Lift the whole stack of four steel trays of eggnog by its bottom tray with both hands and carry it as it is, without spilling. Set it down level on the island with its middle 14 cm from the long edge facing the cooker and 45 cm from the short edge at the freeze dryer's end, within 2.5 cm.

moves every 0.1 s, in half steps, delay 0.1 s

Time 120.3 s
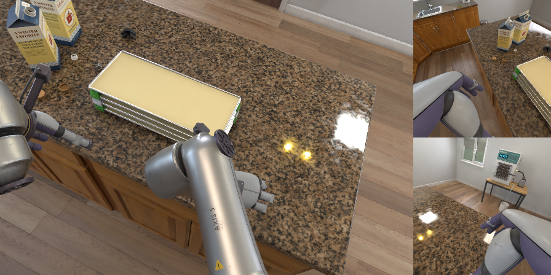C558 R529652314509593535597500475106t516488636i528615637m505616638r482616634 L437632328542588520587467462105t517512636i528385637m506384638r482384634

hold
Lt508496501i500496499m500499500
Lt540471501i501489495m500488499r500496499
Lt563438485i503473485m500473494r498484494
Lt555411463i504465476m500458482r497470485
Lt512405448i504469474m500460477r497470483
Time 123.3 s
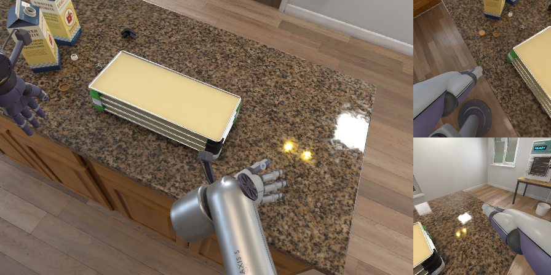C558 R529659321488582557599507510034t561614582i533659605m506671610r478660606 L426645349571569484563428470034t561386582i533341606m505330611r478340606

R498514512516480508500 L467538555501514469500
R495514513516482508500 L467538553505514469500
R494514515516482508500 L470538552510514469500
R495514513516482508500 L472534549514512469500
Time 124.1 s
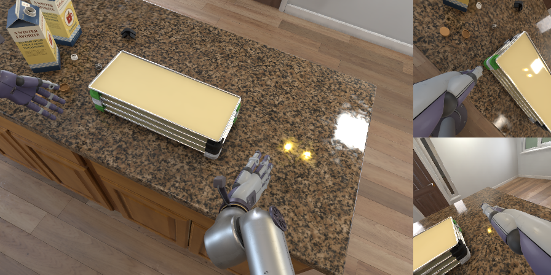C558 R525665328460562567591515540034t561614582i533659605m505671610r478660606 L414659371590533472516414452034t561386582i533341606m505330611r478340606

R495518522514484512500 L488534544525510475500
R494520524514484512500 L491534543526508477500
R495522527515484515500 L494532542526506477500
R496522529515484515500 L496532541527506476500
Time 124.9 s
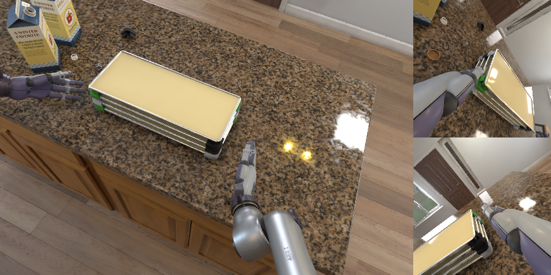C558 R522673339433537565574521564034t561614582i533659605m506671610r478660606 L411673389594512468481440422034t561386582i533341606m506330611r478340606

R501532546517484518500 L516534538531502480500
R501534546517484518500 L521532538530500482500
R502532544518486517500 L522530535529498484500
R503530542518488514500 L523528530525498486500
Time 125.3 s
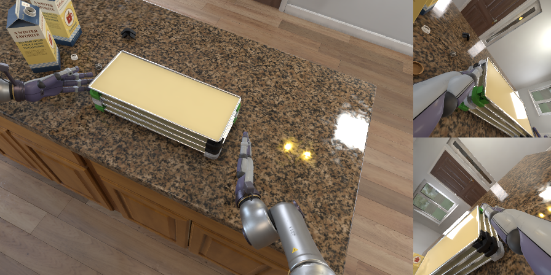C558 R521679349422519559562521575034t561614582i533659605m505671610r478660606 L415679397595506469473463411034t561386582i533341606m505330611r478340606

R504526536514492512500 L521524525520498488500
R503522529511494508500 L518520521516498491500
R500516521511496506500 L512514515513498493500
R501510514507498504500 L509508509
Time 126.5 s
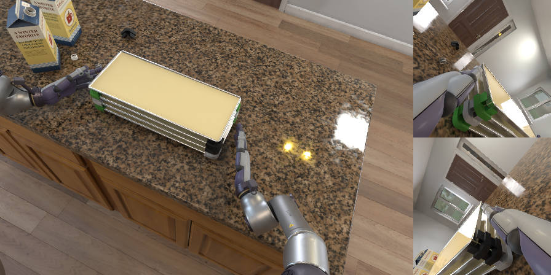C558 R520687358416502554554515583034t561614582i533659605m505671610r478660606 L421687403596502472472484405034t561386582i533341606m506330611r478340606

R487520500 L509520491
R486518501 L509518491
R485514503500498500500 L514514491
R486508506 L513508493
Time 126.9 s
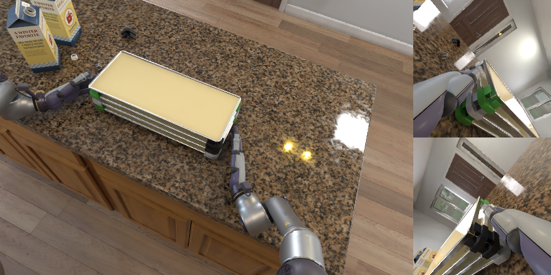C558 R517691358416502554554515583034t561614582i533659605m506671610r478660606 L423691401596502472473484405034t561386582i533341606m506330611r478340606

R488504505499498502500 L512502495500502500500
R488500505499496502500 L511500497501504498500
R490500506499494502500 L512500495499506497500
R490500506501494503500 L511500497498506499500m500502503
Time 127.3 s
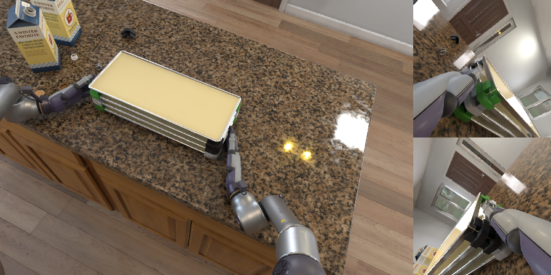C558 R514693359415502552552516584034t561614582i533659605m505671609r478660606 L425692400596502470471484406034t561386582i533341606m505330611r478340606

R487500507501494503500m500499500 L514500496498506499500m500502503
R485498508501492503500r500499501 L516500495498508499500m500503503
R483498507 L518500491499510497500m500503503
R482500509503490504500i500499502m500497504 L520502492i500502502m500503503
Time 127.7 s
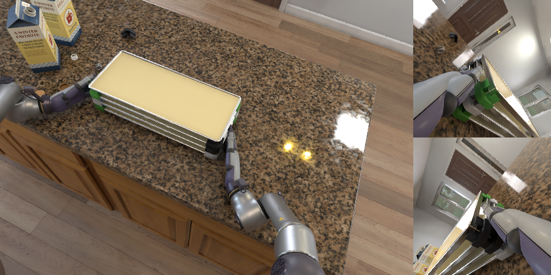C558 R514692360414501551551517584036t561614582i534660604m506674606r477663603 L426692400595501469470484406035t561386582i534341605m506328608r478339605

R482500509503488504500m500496505r500496504 L520502492497512496500m500504504
R482500509503486504500i500497504m500495506 L520500492i500502501
Ri500499502m500494508 Li500501501m500506506
Rm500493508r501495507 Lm500504505
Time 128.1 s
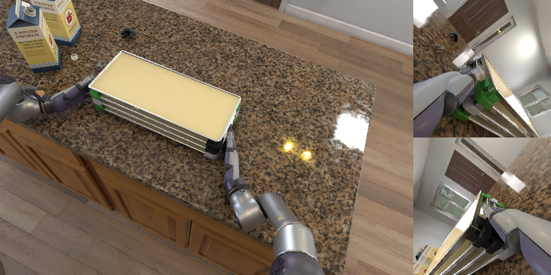C558 R513692361415501552552517584037t561614582i534661603m506675604r477663602 L427692400595501469470483406036t561386582i534340604m505326605r477337603

R481500506m500493509r501495508 L518500491i500501501m500505506r500503504
Ri500498503m500492510r501494508 Li500502502m500505507r500504504
Rm500489513r501494508 Li500502503m500506508
Rr501493508 Li500503504r501505506
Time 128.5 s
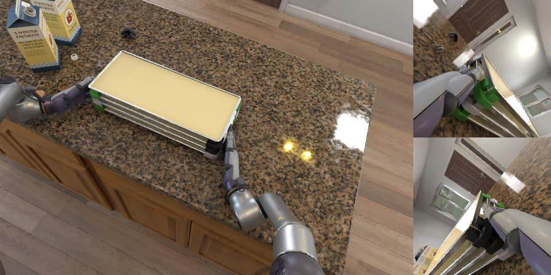C558 R513692361415502553552517584037t561614582i534661603m506674605r477663603 L427692399595502470470483406036t561386582i534340603m505326604r477337603

R479498505505484503500i500498502m500488513r501493508 L518498491500514496500m500507509r500504505
R479496505i500498502m500488513 L518496491i500504505m500507509r501507508
R478492504508482502500m500488514 L521492491503516495500m500508510r501505506
R477488506i499496504m500486515r501493508 L522490489m500508510
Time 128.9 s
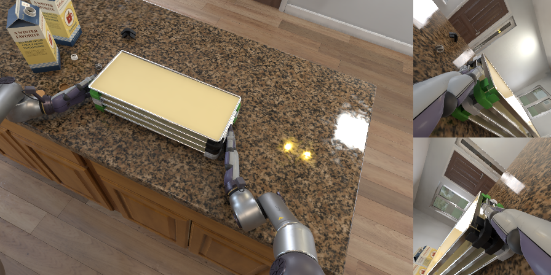C558 R514692361415502553553517583036t561615582i534660604m505673606r478662604 L427692400595502470471483406036t561386582i534340604m505326605r478338603

R477486506511482501500 L524486488504518493500m500508511r501505506
R475482505m500486515r501492509 L525482486506518492500i499504505m500509511
R474480507513482500500i499495505m500486516 L527482487508518493500i499505506m500512514
R472480506514480499500m500485517r501492509 L528480485508520493500m500514516r501506507
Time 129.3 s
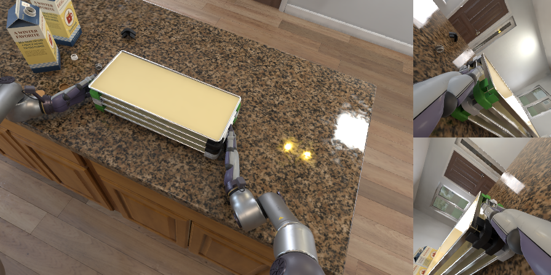C558 R514692361415502553553518583035t561615582i534659604m506673607r478662604 L427692399595501470471483406036t561386582i534340603m505326605r477338603

R470478505515478497500i499496504 L531478485511522492500r501506508
R467478507518476496500i499495505r501491510 L534478482512524490500i499505507m500515516
R464476508i499495506r501491511 L537476481513526489500i499506507m500515517
R461474509520474497500i499495506 L540474480515528490500i499506507m500516518r501509511
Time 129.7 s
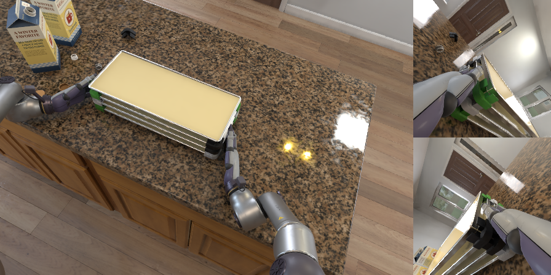C558 R513692361415502553552518583036t561615582i534659604m506674606r478662603 L427692399595501470471483406037t561386582i534340603m505326605r477337602

R461474509521472495500m500483519r501489512 L541474479515530490500i499505506r501509511
R461472509i499494508r501490511 L543472478i499507508m500518520
R459472510522472496500i499493509m500482520r501490512 L543472478515530488500i499508510
Rm500480521r502487515 Li499509511m500519521
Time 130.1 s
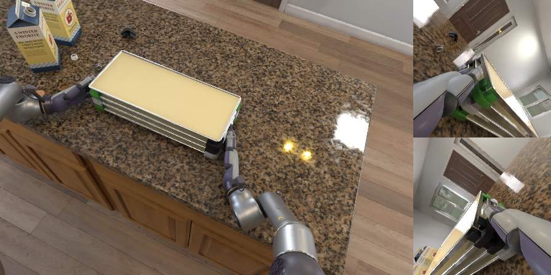C558 R513692361415502553552518583037t561615582i534660602m506675605r477664602 L428691399595501470471482406038t561386582i534339602m505325603r477336601

R461472509523470494500i499494508m500479522 Li499510511m500520522r501511513
Ri499493509m500478523r502487515 Li499508509m500521522r501511514
Ri499492510m500477524 Li499509510m500522523r501512514
Ri499493509m500476524r502486515 Li499510512m500523524
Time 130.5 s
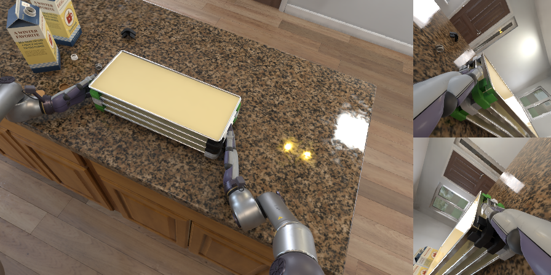C558 R513691361415501553553518583037t561615582i534661603m505675605r477664602 L428691399596501471471482406037t561386582i534339603m505325604r477336602

Ri499494508m500475525r502486516 Li499510512r502513514
Rm500474525r502485516 Li499511512m500524524
Ri499493508m500473526r502484517 Li499509510m500525525r502514515
Rm500472526r502483517 Lm500526525r502516516
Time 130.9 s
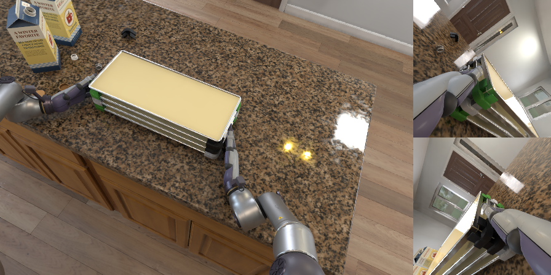C558 R513692361416501554553518583036t561615582i534660604m505674606r477663603 L428691400596501471472482406036t561386582i534340604m506326605r477337603

R457472509m500471526 Li499510511m500527526r502516516
Rm500470527 Li499511511m500528526r502516517
Ri499493508r502483517 Lm500529526r502516516
Ri499493508m500470526r502483516 Lm500530527r502516516
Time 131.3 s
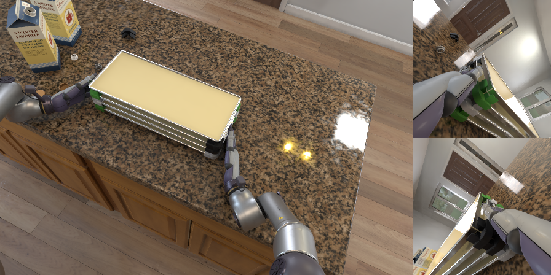C558 R514692361416502554553518583035t561615582i533659605m505672608r478661605 L427691400596501471472482406035t561386582i533341605m505327607r478338604

Rm500469527 Li499510510r502516516
Ri499493507r502483517 Lm500530526
Rm500468527r502482517 L549472472516536486500
Rm500468527 Li499508508m500530526
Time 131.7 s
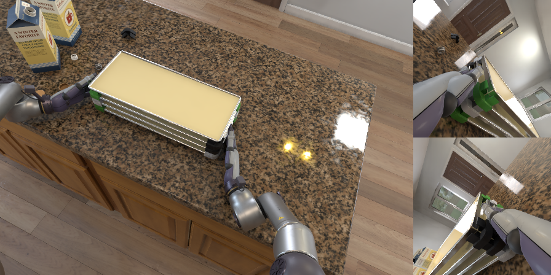C558 R514692361416502554554518583034t561615582i533658606m505672608r478661605 L427691400596502472473482405033t561386582i533343607m506329609r478340606

Rm500467527r502483516 L549472472
Ri499493507 Lm500530526
Ri499494506m500467527r502483516 Li499507508
Li499506507r502514513
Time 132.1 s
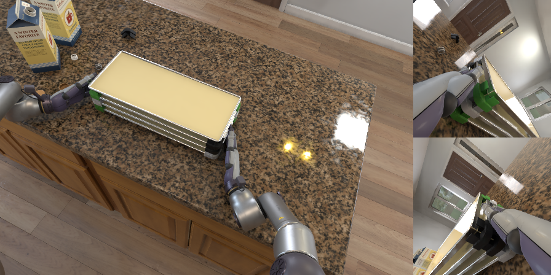C558 R514692361416502554554518582034t561615582i533658606m506671609r478660606 L427691400596502472473482406033t561386582i533344608m505329610r478340607

Ri499495506
Rm500468527 Lr502513513
Li499505506
Ri499494507r502484516 Li499505505m500530525
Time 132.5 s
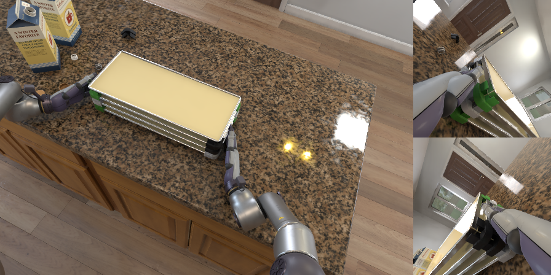C558 R514692361416502554554518582034t561615582i533658606m506671609r478660606 L427691400596502472473482406033t561386582i533343608m505329610r478341607

Li499506506
Ri499495506 Li500503503r502513512
Li499504504r501512512
Rr502484515
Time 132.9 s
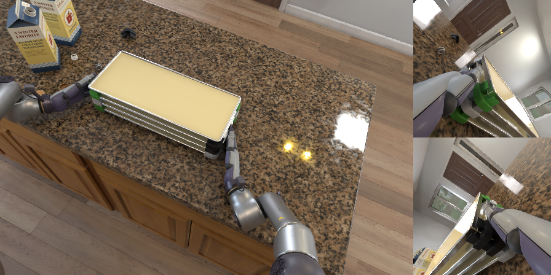C558 R514692361416502554554518582034t561615582i533658607m506671609r478660606 L427691400596502472473482406033t561386582i533343608m506329610r478340607

Ri499495505m500467527
Ri499496505 Li499503504
hold
Li500503503
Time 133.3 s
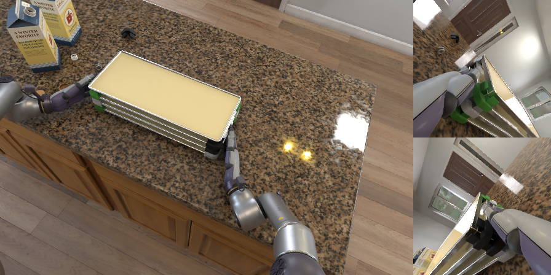C558 R514692361416502554554518582034t561615582i533658606m505671609r478660606 L427691400596502472472482406033t561386582i533343607m505329610r478340607

Ri500497503 Lm500530525r501512512
hold
Li500502503r501511512
Ri499496504 Li500503503
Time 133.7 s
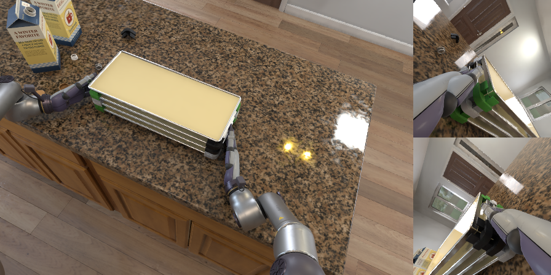C558 R514692361416502554554518582034t561615582i533658606m505671609r478660606 L427691400596502472472482406033t561386582i533343607m506329609r478340606

Li500502503
Li500502502r501510511
Lm500531526r501511511
Ri499496505r502485515 Li499504504
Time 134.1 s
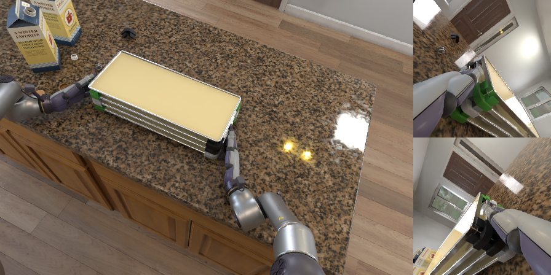C558 R514692361416502554554518582034t561615582i533658606m505671609r478660606 L427691400596502471472482406034t561386582i533342606m505328609r478339606

Li499505505
Li499504504r501512512
Ri499496504 Li500502502m500532527
Ri499497504
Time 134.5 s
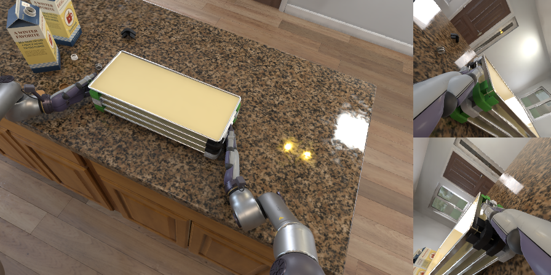C558 R514692361416502554554518582034t561615582i533658606m505671609r478660606 L427691400596502471472482406034t561386582i533342606m506328609r478340606

Li500502502
Lm500533527
Ri500498503
Ri499497503
Ri500498502
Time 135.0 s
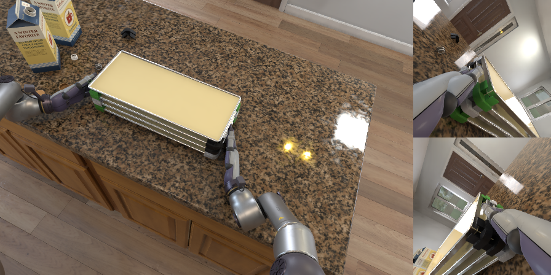C558 R514692361416502554554518582034t561615582i533659606m506671609r478660606 L427691400596502471472482406034t561386582i533342606m505328609r478340606

Ri500497503 Li500503503
hold
hold
Li499503504
hold
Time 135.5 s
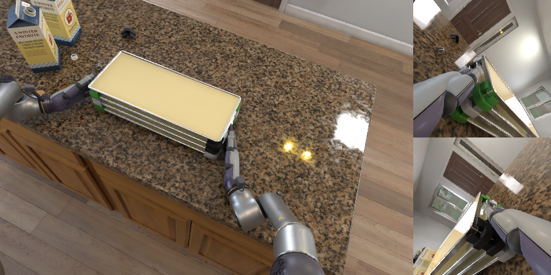C558 R514692361416502554554518582034t561615582i533658606m506671609r478660606 L427691400596502471472482406034t561386582i533342606m506329609r478340606

hold
Li500502503
Li500501502
hold
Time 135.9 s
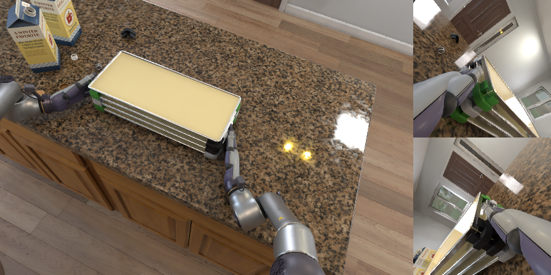C558 R514692361416502554554518582034t561615582i533658606m505671609r478660606 L427691400596502471472482406034t561386582i533342606m506329609r478340606

Rr502484514 Li500501501
Ri500498502
Li500501500
Rr502483515 Li499500500
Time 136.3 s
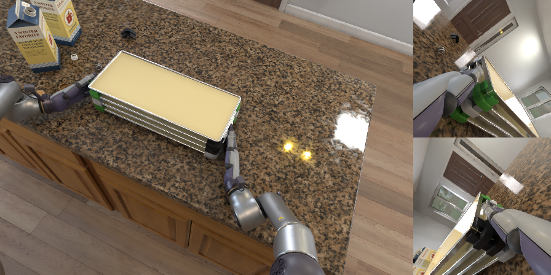C558 R514692361416502554554518582034t561615582i533658605m505672609r478660606 L427691400596502471472482406034t561386582i533341606m506329609r478340606

Ri499497503
Rr502484515 Li500501502
R453470507 Li500501501
R453468507i500498502 L549472472i500501500
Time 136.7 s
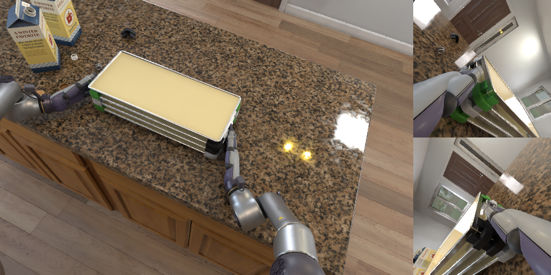C558 R514692361416502554554518583034t561615582i533658606m506671609r478660606 L427691400596502471472482406034t561386582i534341605m506328609r478340606

R452466509525468495500 Li500501501
R452466509i500499502r502485515 L547470471519534485500
R453464507
R455462508528468494500 L548468473
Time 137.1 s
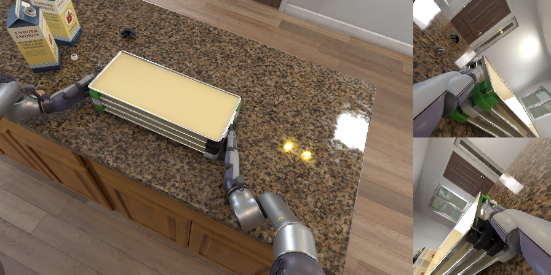C558 R514692361416502554554518582034t561615582i533659605m506672609r478660606 L427691400596503472472482406035t561386582i534341605m506328609r478339606

Ri499497503r502484516 L548466473i500502502
R456462511
R457462509 L549468472522534484500r502513513
R457462509i499497504r502485515
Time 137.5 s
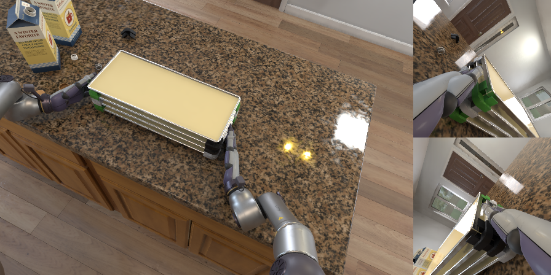C558 R513691361416502554554518582034t561615582i533658606m505671609r478660606 L427691400596502472473482406034t561386582i533341605m505328609r478339605

Ri499496505
Ri499497504
Ri500498503
Ri500499502
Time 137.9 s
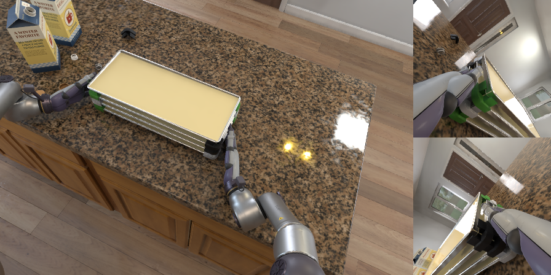C558 R513691361416502554554518582034t561615582i533658606m506671609r478660606 L427691400596502472473482405034t561386582i533341605m506328609r478339605

Lr502513514
Ri499497504
R456464511i499496505
L549468472519536485500
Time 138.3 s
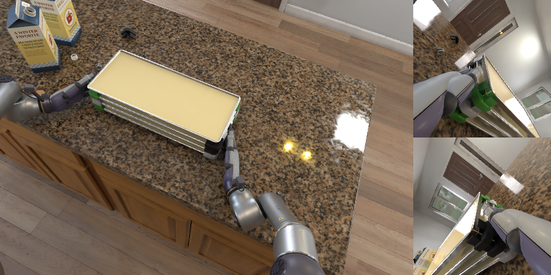C558 R513691361416502554554518582034t561615582i533658606m505671609r478660606 L427691400596502472473482405034t561386582i533341605m505328609r478339606

R456462511526468493500 L549468472516536486500r502512513
Rr502486514 L549468472
R456462511526468493500 L549468472r502512512
R456462511526468493500i499497503
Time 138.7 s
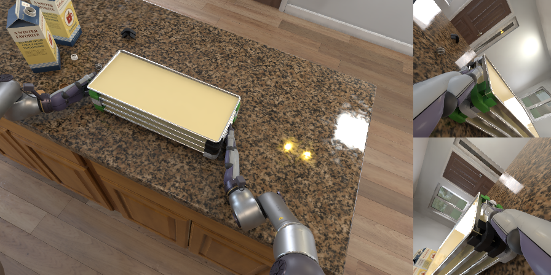C558 R514691361416502554554519582034t561615582i533658607m506671610r478660606 L427690400596502472473481406034t561386582i533341605m505328608r478339605

R456462511525468495500 L551468473516534486500r502511512
L550466474r502514514
R456462511i499497502
Li500502503
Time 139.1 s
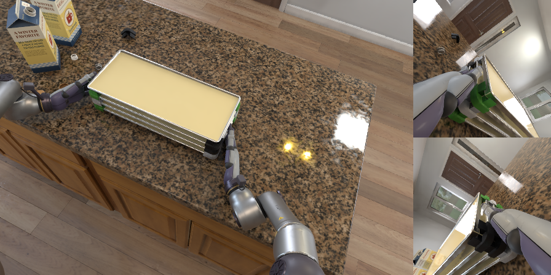C558 R514690361416501554554520582034t561615582i533658607m506671609r478660606 L427690400596502472473480406034t561386582i533341605m506328608r478339605

Ri499497502
hold
Ri500499499 Li500501501r502515515
Ri500500499
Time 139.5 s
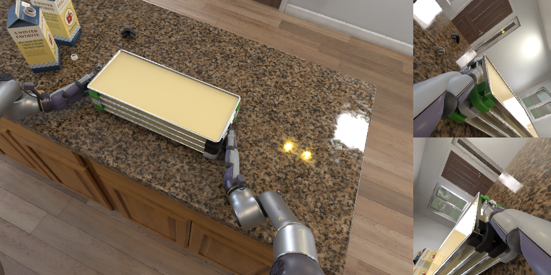C558 R513690361416502554553520582034t561615582i533658606m505671609r478661606 L427690400596502472473480406034t561386582i533341606m505328609r478339605

R457462509526468493500i500500499
Li500502502
R458464512
hold
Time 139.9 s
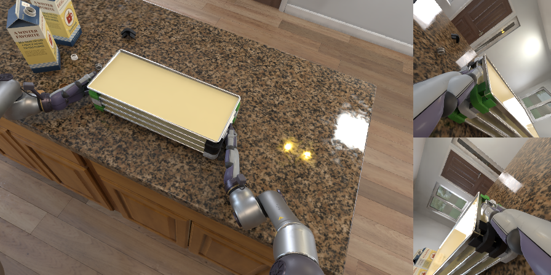C558 R513690361416502554553521582034t561615582i533658605m505671609r478661606 L427690400596502472473480406034t561386582i533341605m506328609r478339605

Ri500501499
R457464509i500500501 Lr502516516
R457466509i500499503
L549470472
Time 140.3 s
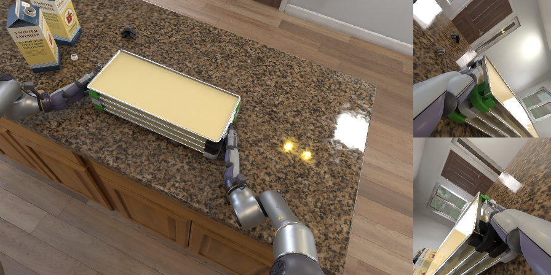C558 R513690361416502554553521582034t561615582i533658604m506671609r478661606 L427690401596502472473480406034t561386582i533341605m505328609r478339605

Ri500500501r502485515
R457466509 L549470472
R457466509 L550470470
R457468509
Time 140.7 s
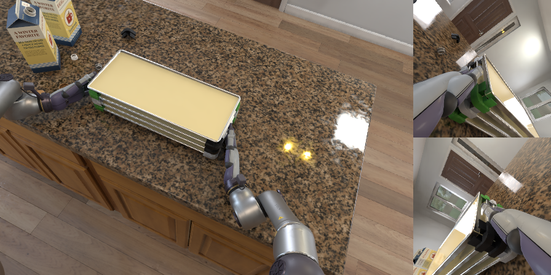C558 R513690361416502554553520582034t561615582i534659605m505671609r478661606 L427690400596502472473480406034t561386582i533341605m506328609r478339605

L549470472
Rr502484515 L549470472r502517516
R457466509 L549470472520536483500i499502503
R455468508 L549470472
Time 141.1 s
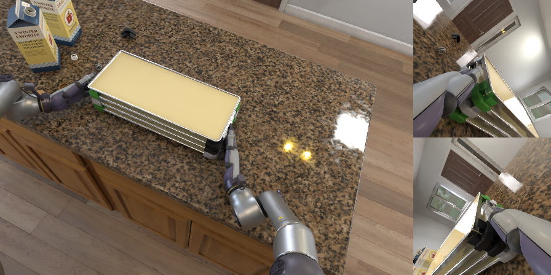C558 R513691361416502554553521582035t561615582i534659605m506671609r478660606 L427691400596503472473480406034t561386582i533341605m505328609r478339606

R455470508 L549472472
L550472470r502516516
R457472509 L550474470i500501501
R454472510
